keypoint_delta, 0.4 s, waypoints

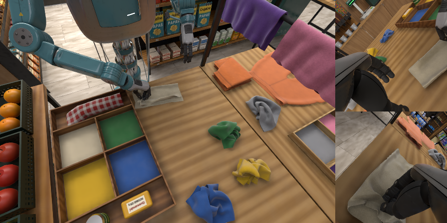R -102 613 473, -1 100 0, 96 1 27, 0, tips 15 37 124, 21 51 125, 4 51 126. L 101 477 627, 2 100 -9, -18 9 98, 62, tips 15 -8 124, 21 -85 126, 4 -85 126. Base. Camera 1379, 3 85 53, 100 -4 0

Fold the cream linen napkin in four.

R501502500t500508498i500494498m500494499 L500500500501500496499500504t500500500i500500500m500500500 B500500500
